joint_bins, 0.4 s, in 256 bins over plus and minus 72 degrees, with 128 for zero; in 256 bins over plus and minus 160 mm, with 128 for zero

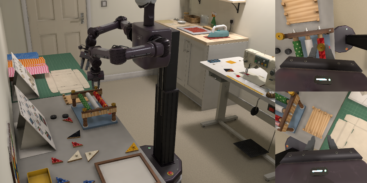R joints 76 100 -83 123 -58 1 -97, 417 -375 213, 37 21 -91, 50 -87 0, 42. L joints 90 11 -100 95 -66 3 -107, 411 -88 169, -5 -25 -97, -98 20 0, 27. Torso joints 799. Base. Camera 934 1789 997, -37 -83 -41, -91 40 1

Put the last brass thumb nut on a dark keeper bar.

128 128 128 128 128 128 128 98 127 121 129 131 127 126 132 0 128 128 128 128
